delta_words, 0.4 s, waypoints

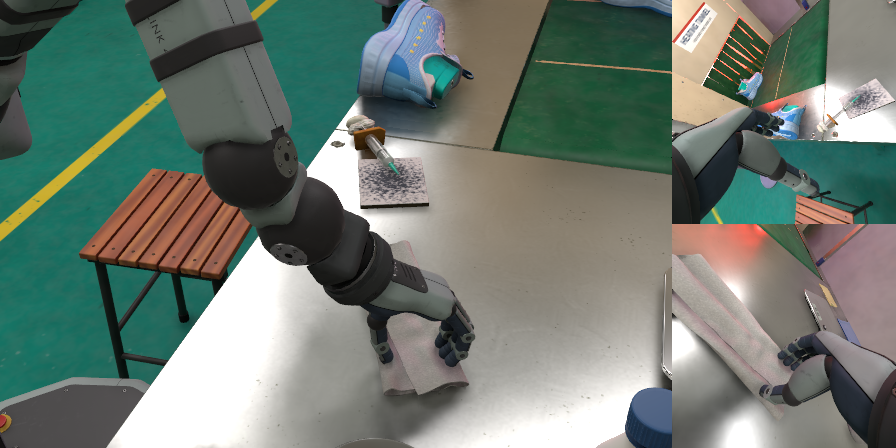R 51 525 527, 2 100 0, 98 -2 19, 42, tips 13 12 104, 18 67 105, 3 66 105, -10 67 102. L -108 307 941, 0 100 0, -90 0 -43, 81, tips 13 10 103, 18 -89 104, 3 -89 105, -11 -90 102. Camera 543, -3 58 81, 100 5 0

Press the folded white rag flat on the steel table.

R left 1 down 7 close 1t500499499i500500500m500500500r500500500 L right 0 tipaway 0
